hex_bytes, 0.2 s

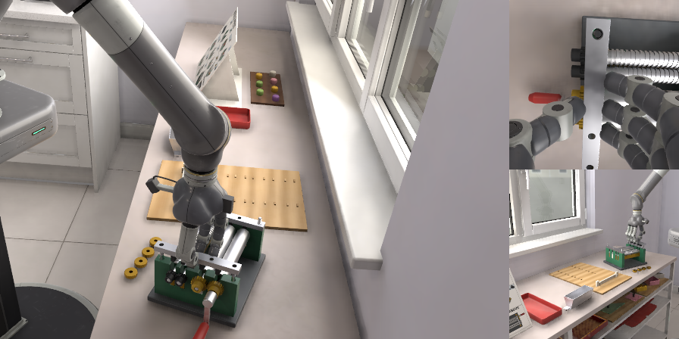R -44 701 767, 0 100 0, 29 0 96, 15, tips 0 -21 175, 30 17 178, 0 18 178, -30 17 178. Base. Camera 858, 6 54 84, 99 -10 0

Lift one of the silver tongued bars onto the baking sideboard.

8007FF7C3800800800FEF800800800800800800800800800800800800800800800
